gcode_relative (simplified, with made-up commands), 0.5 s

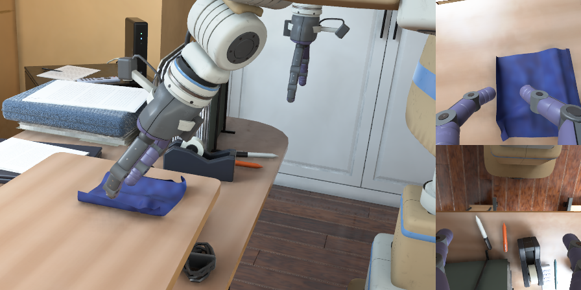R 339 -72 951, 0 0 -100, 0 100 0, 126, tips 0 -74 146, 0 74 147. L 468 464 931, 50 0 -87, -6 -100 -3, 28, tips 0 22 146, 0 -23 146. Camera 192 1032 1222, 25 -90 -35, -95 -29 7

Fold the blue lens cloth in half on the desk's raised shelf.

T2 G91 G1 X1.1 Y7.4 Z9.1 A-1.8 B0.2 C0.0 S29.0
